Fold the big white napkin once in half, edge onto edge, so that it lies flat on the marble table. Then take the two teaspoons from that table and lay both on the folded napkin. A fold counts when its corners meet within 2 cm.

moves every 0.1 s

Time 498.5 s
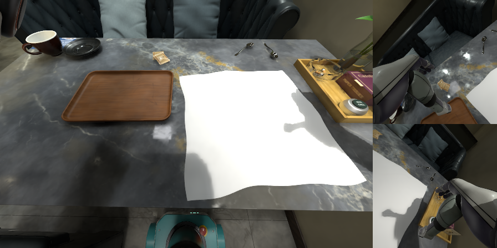C558 R600522297500600500501500600093t515490622i521603619m504605623r487605619l472601598e639530228 L496506349500600500499500400093t515510622i521397619m504395623r487394619l472398598e433508307

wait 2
Li501500500r500508502l500502501
Li502500500m501500500r500536501l501519507
Li502500500m502500500r501558485l504543503
Lr503560464l509560482
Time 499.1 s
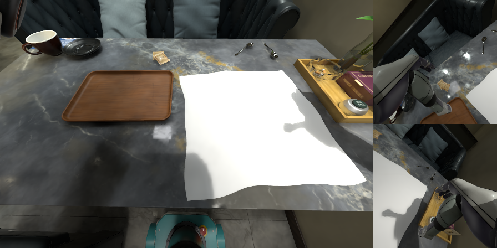C558 R600522297500600500501500600093t515490622i521603619m504605623r487605619l472601598e639530228 L496506349500600500499500400093t515510622i523397619m505395623r487431620l473420605e433508307

Lr504537462l509547467
Lr503515473l507524471
Ll502505487
Lr500501495l501501498
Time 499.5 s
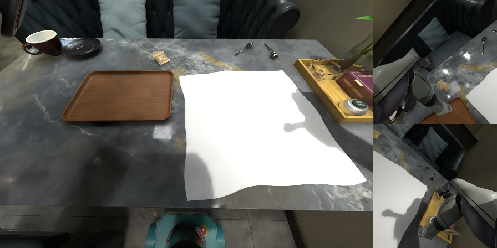C558 R600522297500600500501500600093t515490622i521603619m504605623r487605619l472601598e639530228 L496506349500600500499500400093t515510622i523397619m506395623r491468581l481467574e433508307

Ll501501498
Ri501500500r500493502l500498501 Lr500500498
Ri502500500m501500500r500464501l501481507 Ll501501498
Rm502500500r501442485l504457503 Ll501500498
Rm502500500r503440464l509440482 Ll501500499
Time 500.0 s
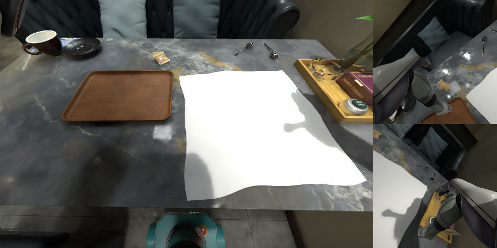C558 R600522297500600500501500600093t515490622i523603619m505605623r487569620l473580605e639530228 L497506349500600500499500400093t515510622i523397619m506395623r491468578l481468571e433508307

Ri501500500r504463462l509453467
Rr503485473
Rl502495487
Rr500499495l501499498
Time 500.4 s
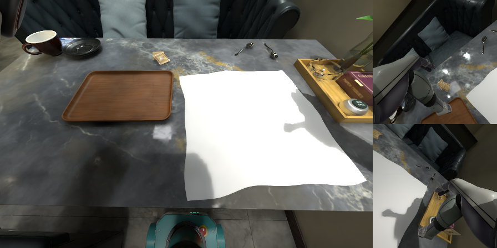C558 R600522297500600500501500600093t515490622i524603619m506605623r491532581l481534574e639530228 L497506349500600500499500400093t515510622i523397619m506395623r491468578l481468571e433508307

Rl501499498
Rr500500498
Rl501499497e500500499 Le499499499
Re499499498 Le498498498
Rl501500499e499499497 Le498497497
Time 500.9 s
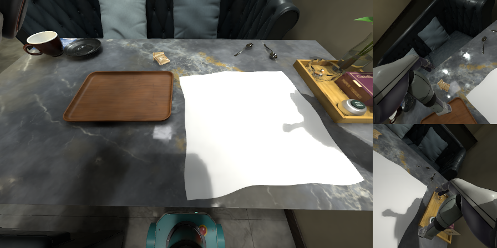C558 R600523298500600500501500600093t515490622i524603619m506605623r491532578l481532571e639531228 L497508350500600500499500400093t515510622i523397619m506395623r491468578l481468571e432509307

hold
R500501500e499498496 L500502500e497497497
Re499497495 Le496495496
Re498497494 Le496493495
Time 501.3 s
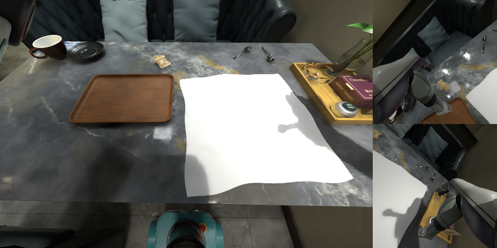C558 R600528300500600500501500600093t515490622i524603619m506605623r491532578l482532571e638535228 L497513352500600500499500400093t515510622i523397619m506395623r491468578l481468571e431512308

Re498498494 Le496494495
Re497497494 Le496493494
R499501499e497497493 Le496493494
Re497496492 Le496492494
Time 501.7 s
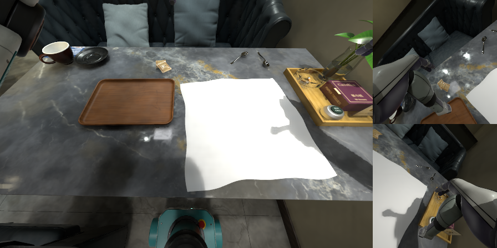C558 R600536303500600500501500600093t515490622i524603619m506605623r491532578l482532571e637542228 L497521355500600500499500400093t515510622i523397619m506395623r491468578l481468571e430517308

Re496496493 Le496493494
R500500500e496496493 Le496491493
Re495495492 Le496491493
Re495495491 Le496491493
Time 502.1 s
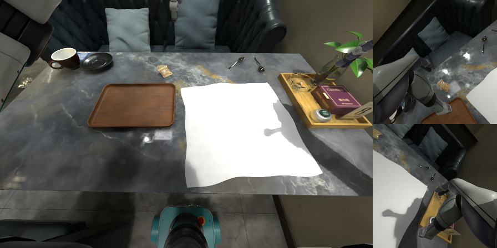C558 R600545306500600500501500600093t515490622i524603619m506605623r491532578l482532571e635548228 L497530358500600500499500400093t515510622i523397619m506395623r491468578l481468571e428522309

Re495495491 Le496490493
Re495494491 Le496491493
Re495494491 Le497491493
Re494494491 Le497490493
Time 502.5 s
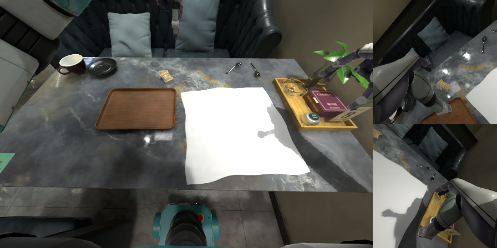C558 R600555309500600500501500600093t515490622i524603619m506605623r491532578l482532571e633555227 L497539360500600500499500400093t515510622i523397619m506395623r491468578l481468571e427527308

Re494493491 Le497489493
Re494492490 Le497490493
Re494491490 Le497490493
R500499499e494491490 L499499499e497489493
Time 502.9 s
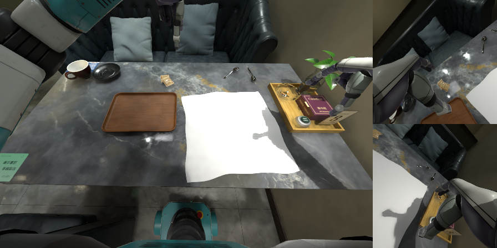C558 R600564311500600500501500600093t515490622i524603619m506605623r491532578l482532571e631561225 L497549363500600500499500400093t515510622i523397619m506395623r491468578l481468571e426532308

Re494491491 Le497489494
Re494491491 Le498490494
Re494490491 L500499500e499489494
Re493490491 Le499489494
